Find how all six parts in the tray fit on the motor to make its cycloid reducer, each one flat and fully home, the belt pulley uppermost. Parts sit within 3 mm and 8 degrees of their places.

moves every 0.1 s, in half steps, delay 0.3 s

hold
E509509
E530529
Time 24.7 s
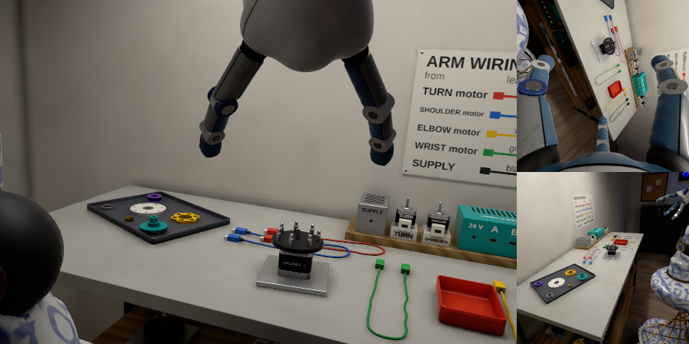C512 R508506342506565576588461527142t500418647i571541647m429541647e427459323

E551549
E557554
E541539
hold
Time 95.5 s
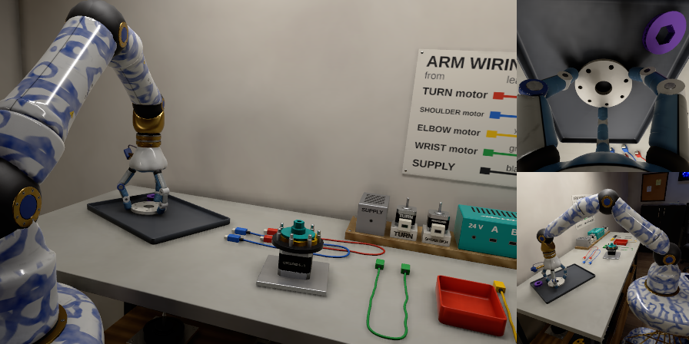C512 R437581505500600498595500531082t500452647i543525646m457525646e432484431

R573442433498494500500
R585450422500492500500
R593458415500492500500
R597464412498490500500
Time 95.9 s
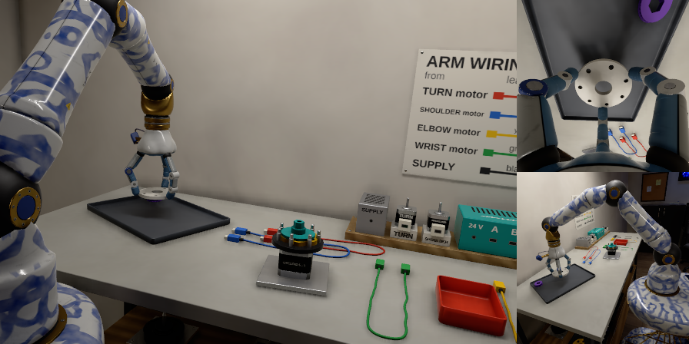C512 R445570498500600498594501534082t500452647i543525646m457525646e434478425

R597470412498488500500
R597474412498488500500
R601476409498488498500
R601478409498488498500
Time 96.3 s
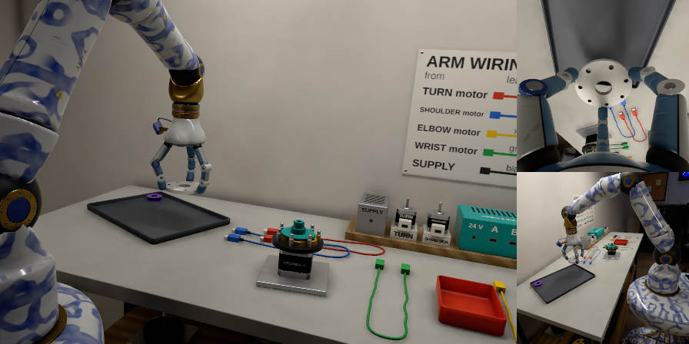C512 R465561480499600499591501540082t500452647i543525646m457525646e439468410

R599482410498488500500
R599486410498488500500
R597488412498488498500
R597490412498488498500
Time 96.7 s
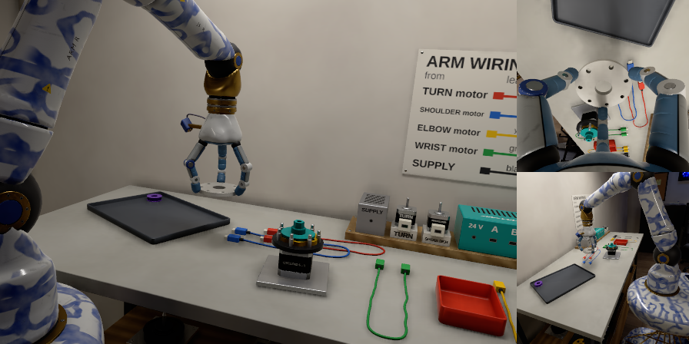C512 R486556460499600499587501549082t500452647i543525646m457525646e442464398

R592494417498490500500
R581498425498492500500
R567502438500492498500e530506484
R552506453500494498500e526506487
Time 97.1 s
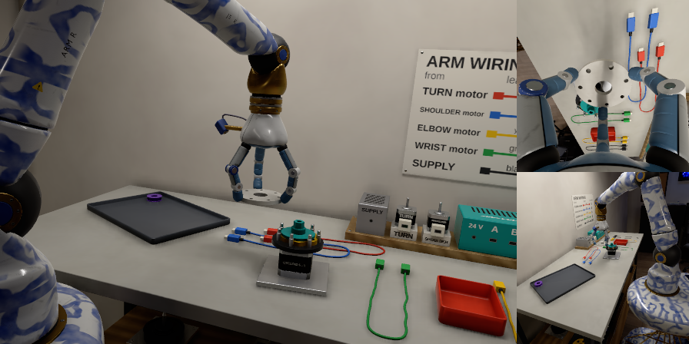C512 R509554438498600499582502557082t500452647i543525646m457525646e448463391

R535514469500496498500
R517518484
R505512493
R502508498
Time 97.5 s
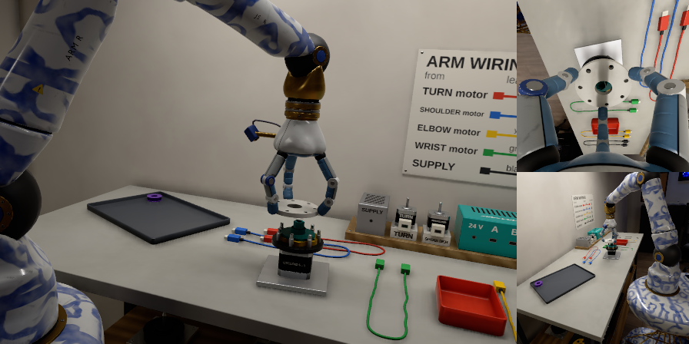C512 R520555427498600499579502561082t500452647i543525646m457525646e453465389

hold
hold
hold
hold
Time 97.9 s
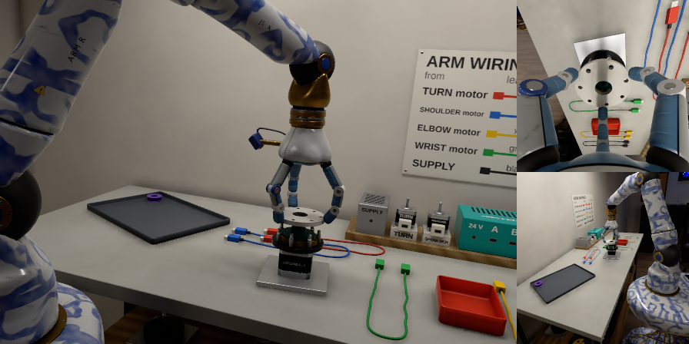C512 R521558426499600499579502561082t500452647i543525646m457525646e454465389

hold
R500500500
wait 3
R500504500500498500500
R500508500
R500510500
R500510498
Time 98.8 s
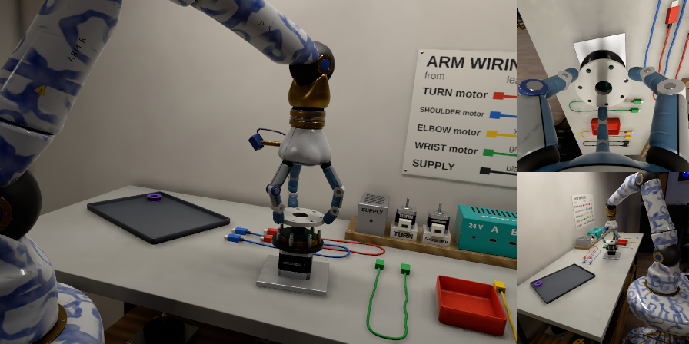C512 R521558426499600499579501562082t500452647i543525646m457525646e454465389

R500510498
R500508500
R500506500
R498506500
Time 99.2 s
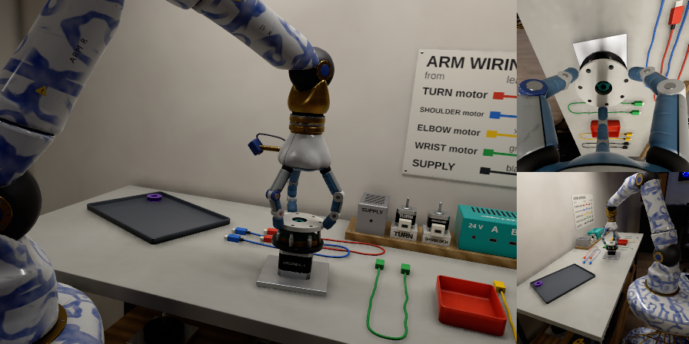C512 R521560426499600499578502562082t500452647i543525646m457525646e455466389

R498506500
R500504500
hold
R500500500
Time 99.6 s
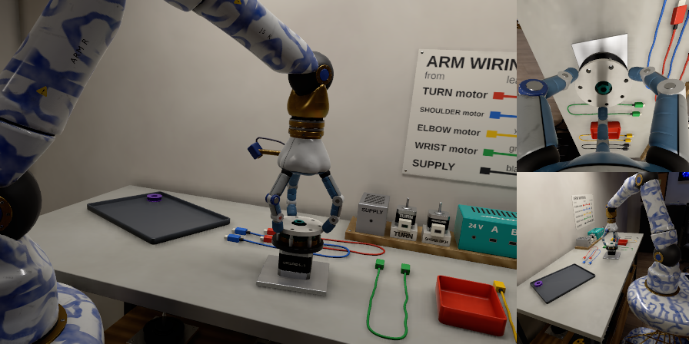C512 R521562426499600499578501562082t500452647i543525646m457525646e456466389

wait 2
R500502500
R500504500
R500506500
R500506500
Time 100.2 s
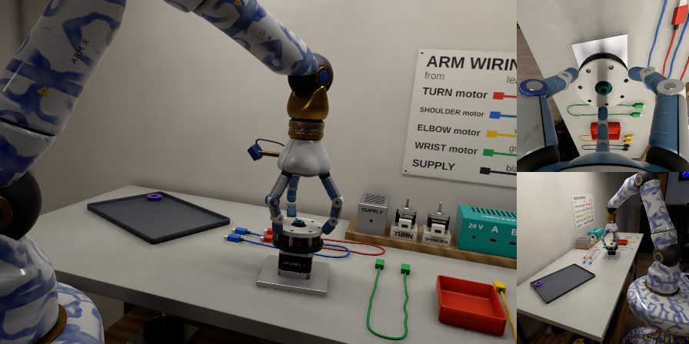C512 R521562426499600499578501562082t500452647i543525646m457525646e456466389

hold
hold
Rt500510499i487493499m513492499
Rt500521496i474485494m526485494
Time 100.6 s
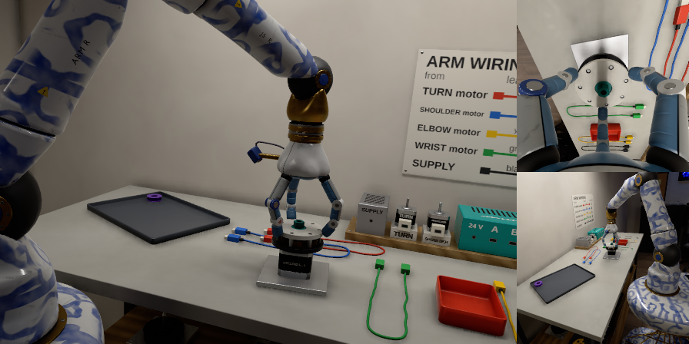C512 R521563426499600499578501562081t500453646i542524646m458524646e456466390

R500504500t500532491i462478486m538478486
R500508500t500533490i460477485m540477484
R500510500
R500514500
R500516500
R500518502
R500520502
R500520502
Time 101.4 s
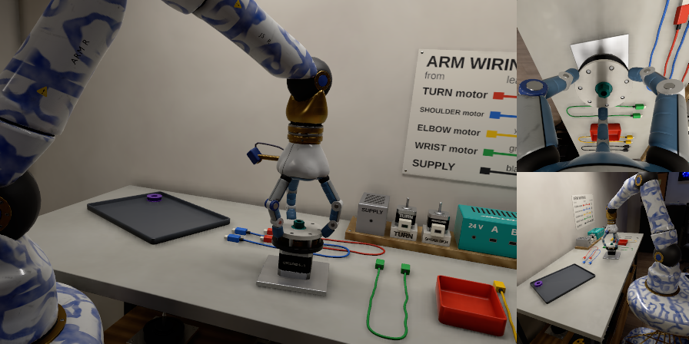C512 R521564426499600499578501562080t500454646i542524646m458525646e456466390

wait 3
R500508502t500516497i479488496m521487496
R500498502t500501500i500500501m500500501
R500498500t500499500i501500500m499500500
R500500500t500499500i501501500m499501500
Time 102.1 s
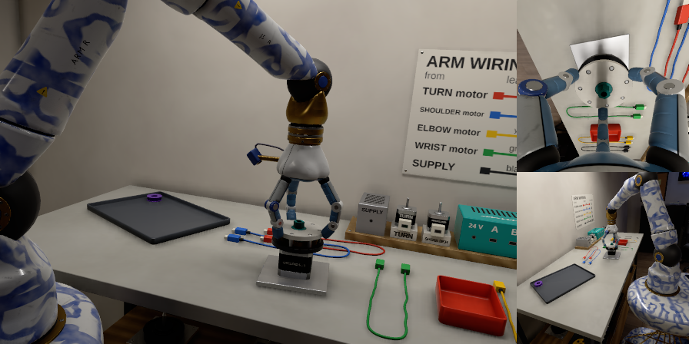C512 R521564426499600499578501562080t500454646i542524646m458525646e456466390

Rt500499500i501501500m499501500
Rt500498500i502501500m499501500
Rt500491500i507504500m494504500
Ri506503500
Rt500494500i503502500m496502500
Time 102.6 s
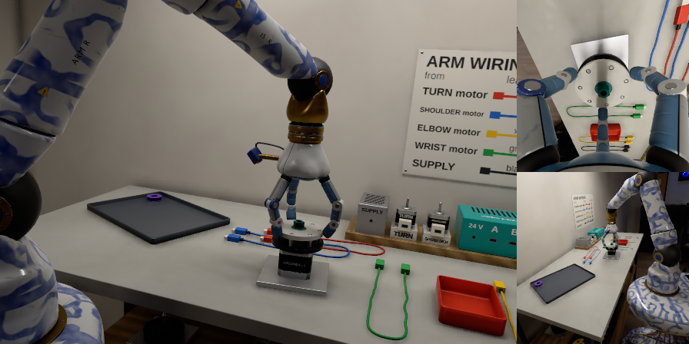C512 R521564426499600499578501562086t500450646i545526646m455526646e456466390

hold
R500498500t500505500i497498500m503498500
R500492500t500511500i492495500m508495500
R498484502t500513500i489494500m511493500
R490476512t500510500i489494500m511494500
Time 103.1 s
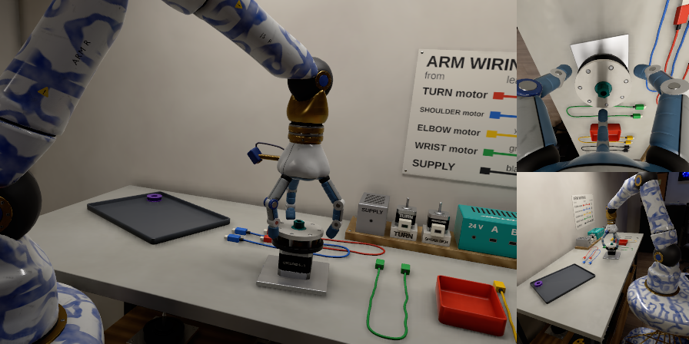C512 R521564426499600499578501562099t500442646i550529646m450529646e456466390

R477472527t500511500i489494500m511494500
R457480551500502500500t500511500i490494500m510494500
R440488571500504500500t500511500i490494500m510494500
R425496588t500502500i496498500m503498500
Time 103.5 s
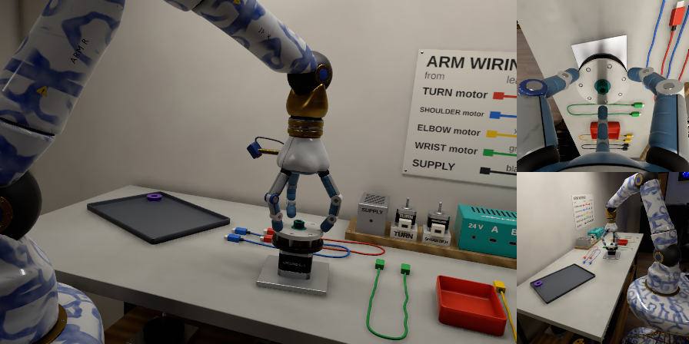C512 R521561427499600499578501562076t500455646i540523646m460523646e455466390

R419500595500504502500t500512497i484491495m516491495
R414504602500506502500t500503500i498499500m503499500
R414506602500506500500t500503501i498499501m502499501
R416508600500506500500t500504500i494497499m505497499
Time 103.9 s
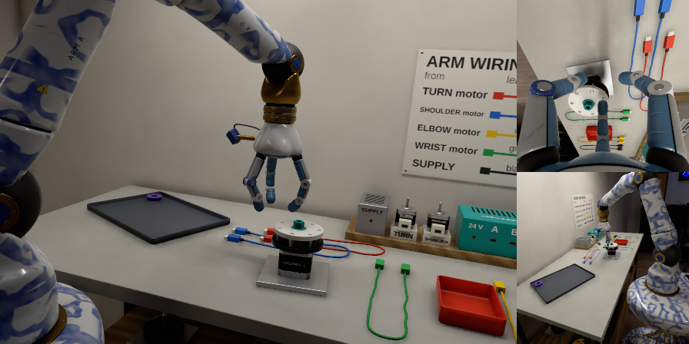C512 R509558441499600499580501561052t500466646i530517646m470517646e450465393

R416510600502506502500t500515494i480488491m519489491
R416512600502506502500t500500501i501501501m499501501
R414514600502506500500t500495502m493504503
R416516600502506500500
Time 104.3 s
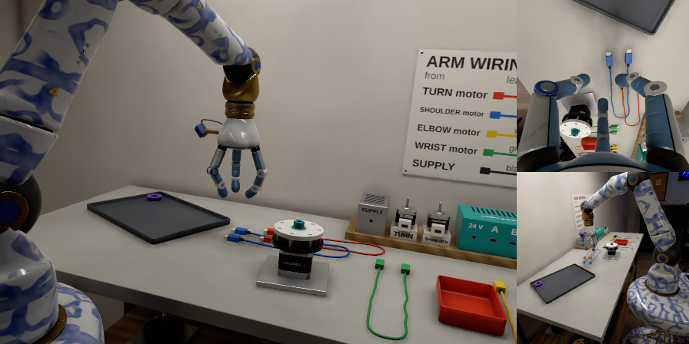C512 R488559467499600497583502556037t500472646i522513645m477513645e446468405

R417516600502506500500
R416518600502506502500
R416520600502506502500i501500500
R416522600502506500500
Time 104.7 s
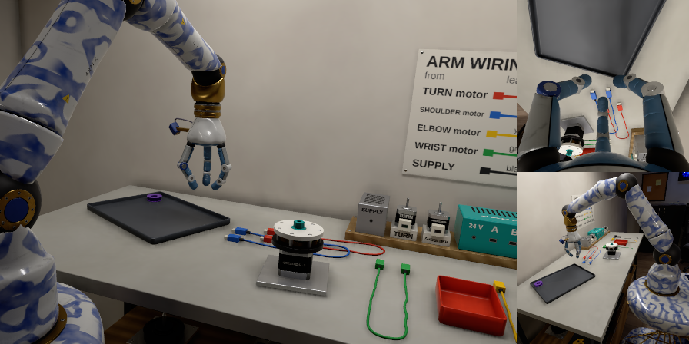C512 R470562489500600498585501552041t500471646i524515647m475514646e442475419

R417524598502506500500
R424526590502506500500
R436526580502504500500
R447528565
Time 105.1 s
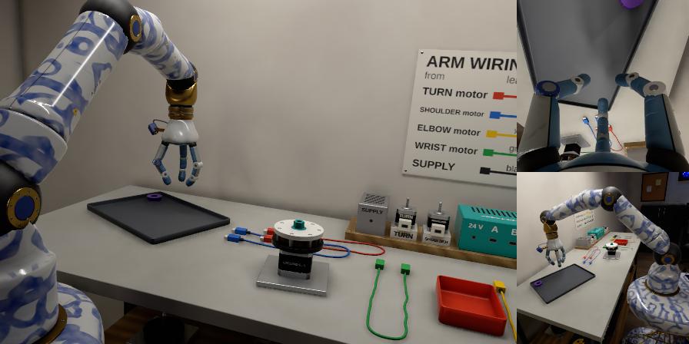C512 R454566508500600497587501549043t500470647i526515647m474515647e437485431

R459530553502502502500
R477530531
R492528514502502500500
R499516504
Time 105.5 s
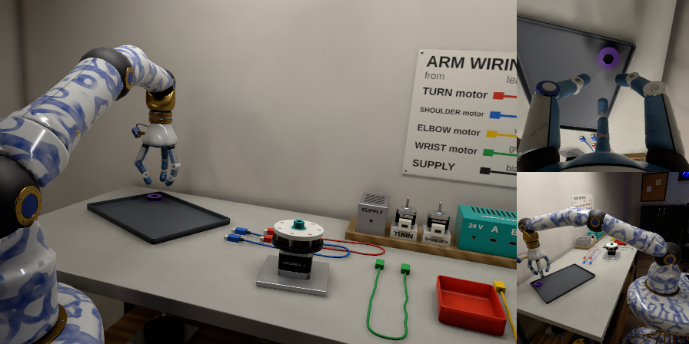C512 R438572526501600497589501546043t500470647i526515647m474515647e430505446

R500510502
R502504502
hold
hold
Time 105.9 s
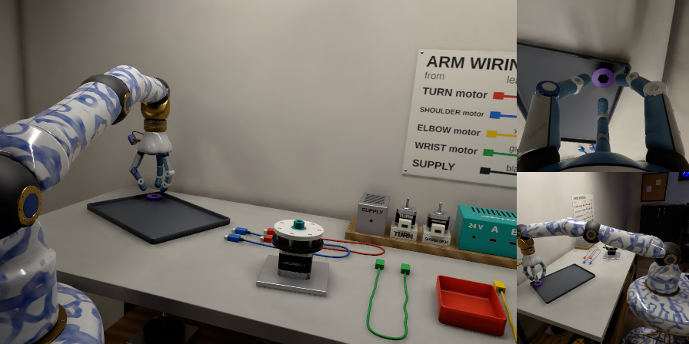C512 R435578530501600497589501545043t500470647i526515647m474515647e428515450

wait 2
R500506500
R500512500
R502518500
R502520498
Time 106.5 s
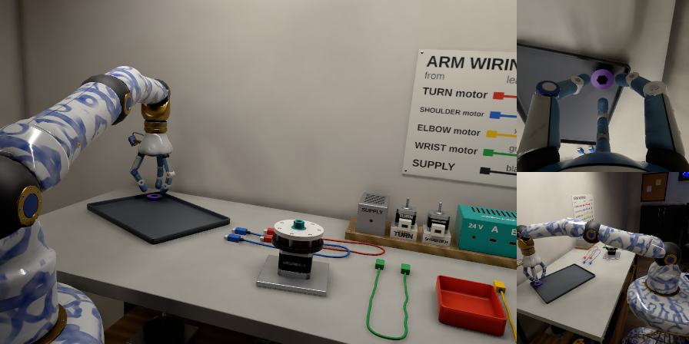C512 R435579530501600498589500545043t500470647i526515647m474515647e428515450

R500518498
R500514500
R500510500
R500506500
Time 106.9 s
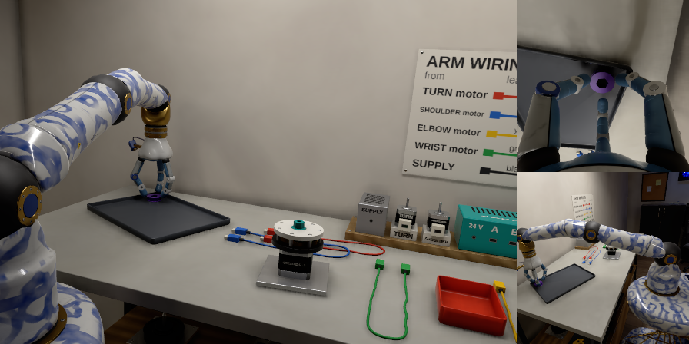C512 R435582530501600498589501545043t500470647i526515647m474515647e429514450

hold
hold
hold
Rt500505500i495497500m504497500
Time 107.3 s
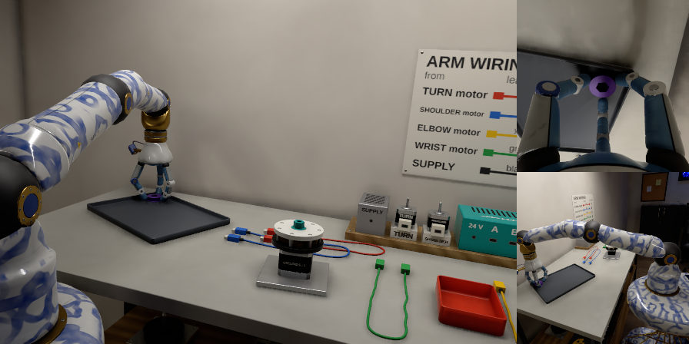C512 R435585530501600498589500545043t500470647i526515647m474515647e429515450

hold
Rt500505500
Rt500501500i499499500m501500500
Rt500504499i495497498m505498498
Rt500507497i491494496m509495496
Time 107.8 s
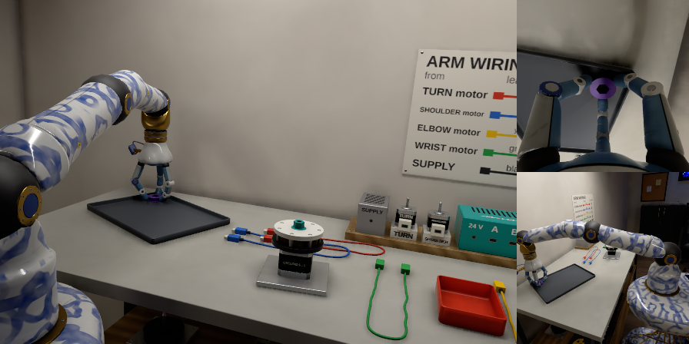C512 R435585530501600498589500545037t500474647i523513647m477513647e429515450

Rt500509496i488493494m512493495
Ri488493495
hold
Rm510494496
hold
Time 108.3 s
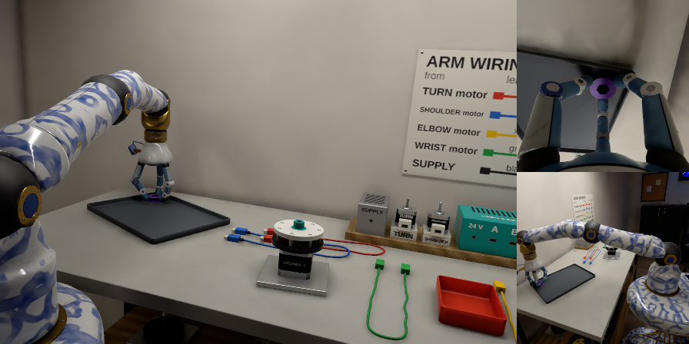C512 R435585530501600498589500545035t500475646i522513646m478513646e429515450

hold
R500494500
R502486500
R504470497
R506456491
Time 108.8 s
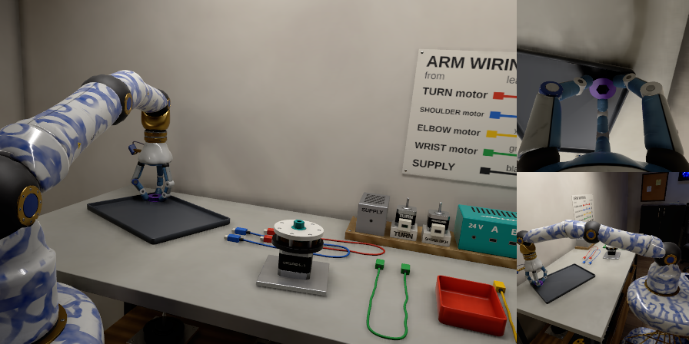C512 R435584530501600498589500545035t500475646i522513646m478512646e429515450

R521448473
R542446453500502500500
R560446431500504500500e537398440
R569450417498504500500
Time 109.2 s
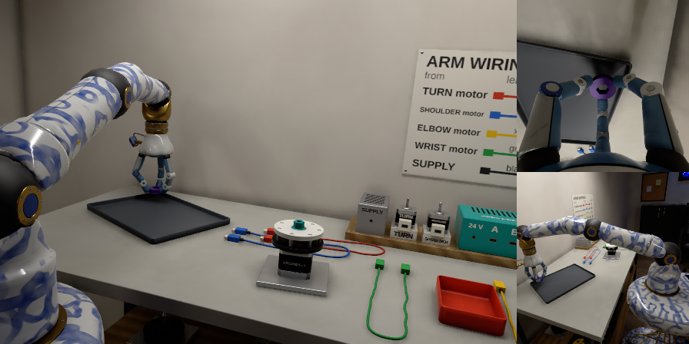C512 R436578529501600498589500545035t500475646i522513646m478512646e429512449

R576458408498504500500
R579466405498506500500
R582470407498506500500
R582474407498506500500
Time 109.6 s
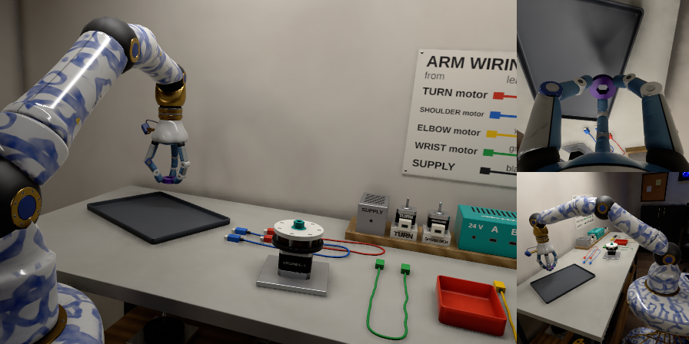C512 R452566511500600499591501542035t500475646i522513646m478512646e437486432

R581476405498506500500
R583478404498508500500
R583482404498508500500
R583484404498506500500
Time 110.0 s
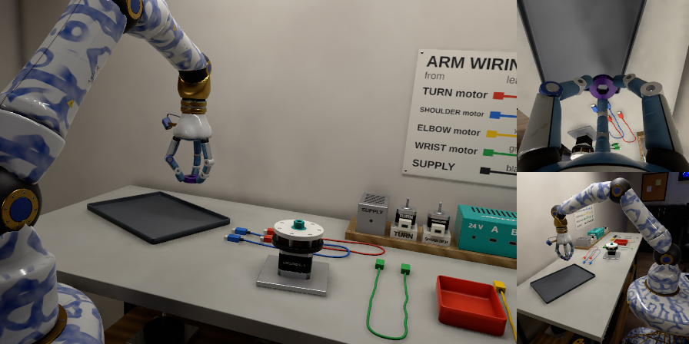C512 R469559490499600499593501538035t500475646i522513646m478512646e442473416

R583484402498506500500
R585486404498508500500
R583488404498508500500
R581490405498506500500
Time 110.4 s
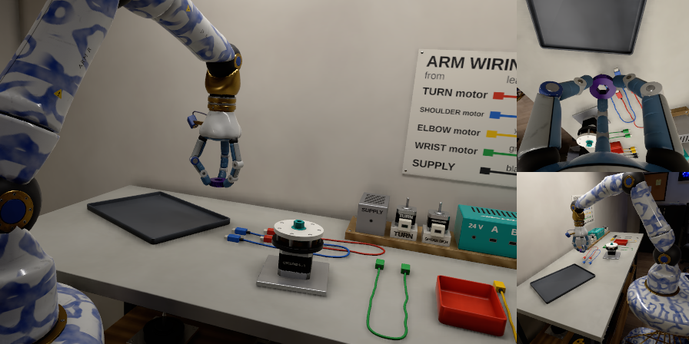C512 R487556468499600499594502533035t500475646i522513646m478512646e444467403

R581492405498506498500
R580494407498506498500
R571498417498506500500
R563500427498504500500
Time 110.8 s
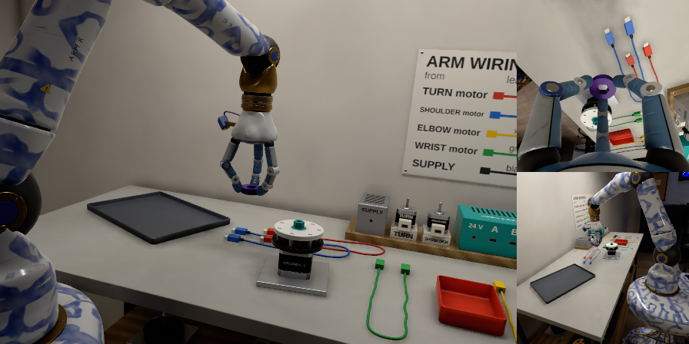C512 R502554450498600499596502529035t500475646i522513646m478512646e446465397

R552504441498504500500
R541508451
R524512469500502498500
R511516486e511502492
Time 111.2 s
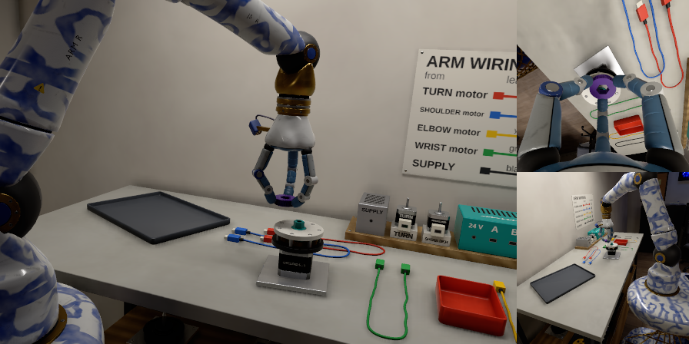C512 R517553432497600499597503525035t500475646i522513646m478512646e450465392

R505514495
R504508499
R500502500
R498500500
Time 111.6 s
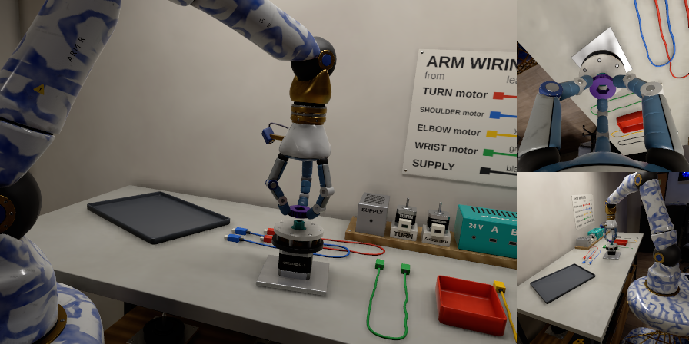C512 R522557426498600499597502524035t500475646i522513646m478512646e454466390

hold
hold
Ri490493496m511495496
hold
hold
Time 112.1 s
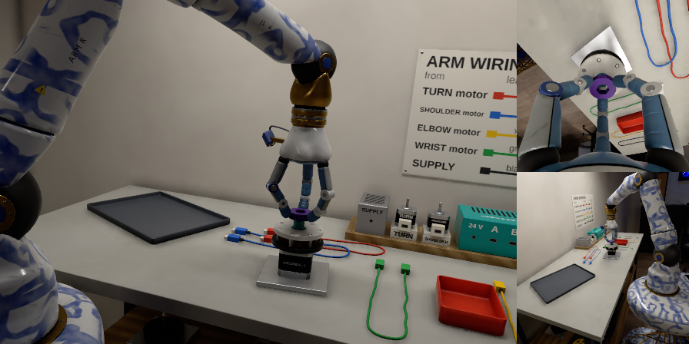C512 R522557426498600499597502524035t500475646i522513646m478512646e454466390

hold
hold
R498504500500496500500
R498506500500492500500
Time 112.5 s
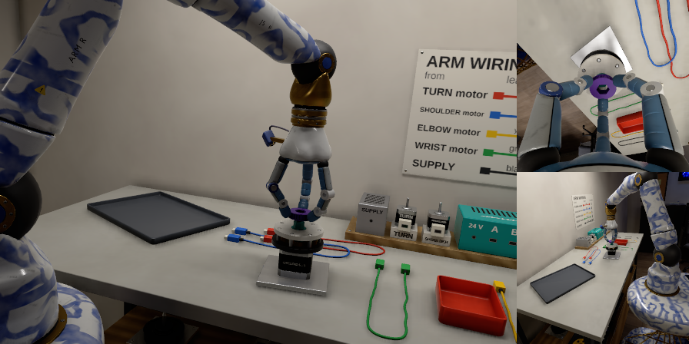C512 R522557426498600499597502524035t500475646i522512646m478513646e454466390

R498506500
R500506498
R500504500i489494495m510493496
R500504500
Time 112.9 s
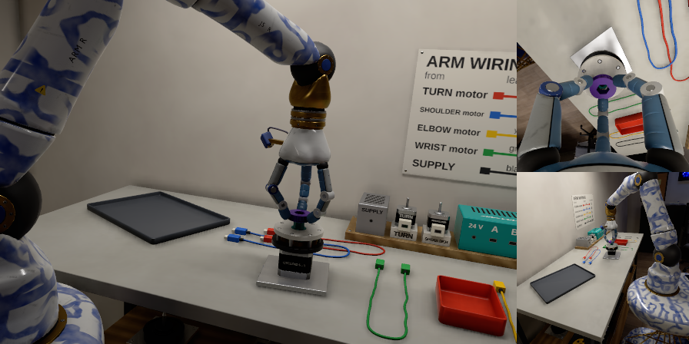C512 R521558426498600499596502527035t500475646i522512646m478513646e454466390

R502502498
R501502496
R500502498
R496500503
